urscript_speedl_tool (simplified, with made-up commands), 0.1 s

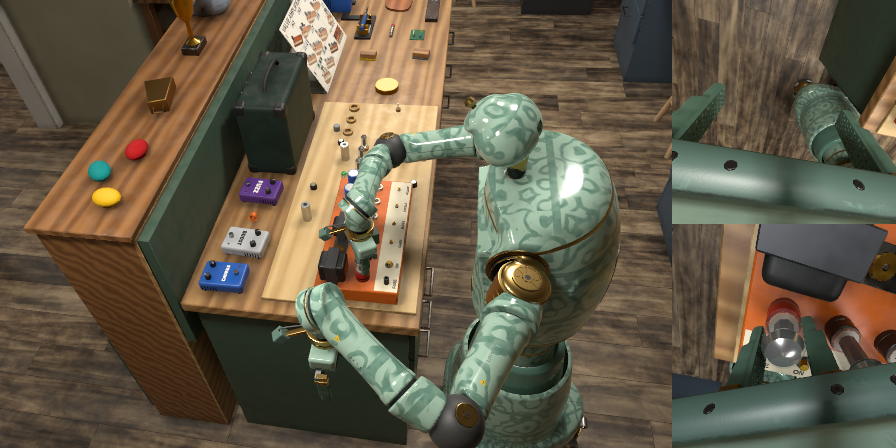R -29 1160 935, 0 100 0, -32 0 95, 35. L -94 1036 576, 0 100 0, 18 0 98, 110. Base. Camera 2079, -6 73 68, 100 8 0

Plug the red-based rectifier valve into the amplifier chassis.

right: speedl(in_tool([-0.001, 0.001, 0.026, 0.00, 0.00, 0.00]), a=5)
right: rq_move(200)
left: speedl(in_tool([0.000, 0.000, 0.000, 0.00, 0.00, 0.00]), a=5)
left: rq_move(0)
set_base([0.000, 0.000, 0.00])
